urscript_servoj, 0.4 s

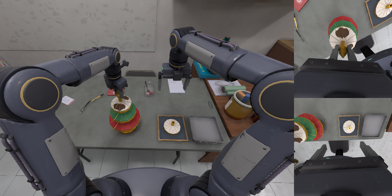R joints -30 22 -11 79 -15 86 22, 464 -134 409, 0 0 -100, 0 -100 0, 110. L joints -32 30 -22 83 -9 73 157, 495 135 334, 0 0 -100, -63 -78 0, 27. Torso joints 530. Base. Camera 52 -2 802, 66 -2 -75, -3 -100 0
servoj([-0.5173, 0.3918, -0.1841, 1.3832, -0.2600, 1.4960, 0.3783]) # right
rq_move(0) # right
servoj([-0.5652, 0.5264, -0.3842, 1.4465, -0.1583, 1.2789, 2.7329]) # left
rq_move(193) # left
set_torso([0.530])
set_base([0.000, 0.000, 0.0000])

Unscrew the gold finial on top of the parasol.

servoj([-0.5169, 0.3929, -0.1841, 1.3822, -0.2598, 1.4961, 0.3779]) # right
servoj([-0.5471, 0.5250, -0.3582, 1.4452, -0.1704, 1.2818, 2.6249]) # left
rq_move(166) # left
